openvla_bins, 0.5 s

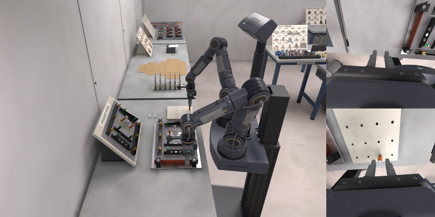R 206 -37 1968, 3 84 54, 2 -54 84, 28. L 118 254 1254, 3 84 54, 2 -54 84, 22. Base. Camera 1966, -3 -84 -54

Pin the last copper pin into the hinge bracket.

128 144 137 129 128 128 64 128 128 128 128 128 128 52 128 128 128
